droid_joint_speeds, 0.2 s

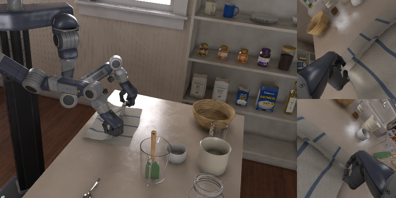R joints -62 64 38 34 -31 -62 -11, 483 289 29, -2 -13 -99, 63 77 -12, 0, tips 17 38 106, 19 50 108, 6 45 62, -10 43 56, -22 42 51. L joints 8 11 59 120 1 -102 -27, 255 466 29, -17 -12 -98, -73 -65 20, 0, tips 14 -39 105, 20 -50 107, 7 -45 63, -10 -43 56, -22 -42 51. Torso joints 659. Camera 1602 -218 904, -75 46 -48, 48 87 7

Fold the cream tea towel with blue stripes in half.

[0.04, 0.04, -0.01, -0.12, -0.02, 0.05, 0.03, 1.00, 0.000, 0.000, 0.000, 0.000, 0.000, 0.000, 0.000, 0.000, 0.000, 0.000, 0.000, 0.000, 0.000, 0.000, 0.000, -0.01, 0.00, -0.01, -0.03, -0.03, 0.04, 0.01, 1.00, 0.000, 0.000, 0.000, 0.000, 0.000, 0.000, 0.000, 0.000, 0.000, 0.000, 0.000, 0.000, 0.000, 0.000, 0.000, 0.000]
